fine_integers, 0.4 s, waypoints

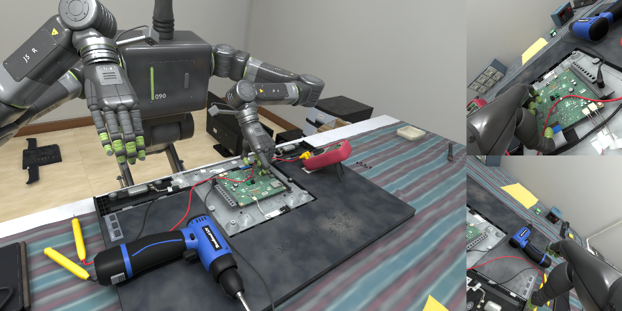R 450 -227 223, 0 0 -100, 100 0 0, 96, tips 15 -12 123, 21 106 124, 4 106 125, -13 107 122, -28 104 102. L 443 106 43, 9 0 -100, -100 0 -9, 36, tips 15 -12 111, 15 -82 112, 6 -43 74, -10 -40 66, -21 -39 60. Camera 915 -319 477, -69 50 -53, 55 83 8
45001,-22739,22338,-22209,-22189,16,9600,1492,-1201,12307,2112,10563,12425,393,10631,12533,-1256,10666,12163,-2816,10434,10224,44330,10563,4311,-21742,21773,-993,3574,1482,-1180,11130,1495,-8167,11243,620,-4341,7409,-990,-4016,6599,-2142,-3906,5969

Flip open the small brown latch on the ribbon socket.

44974,-22746,22335,-22217,-22198,11,9600,1492,-1200,12307,2112,10562,12425,393,10631,12533,-1256,10666,12164,-2816,10434,10224,44493,10567,3864,-21748,21765,-1005,3573,1473,-1172,11129,1491,-8161,11247,620,-4298,7422,-997,-4031,6527,-2117,-3907,5976
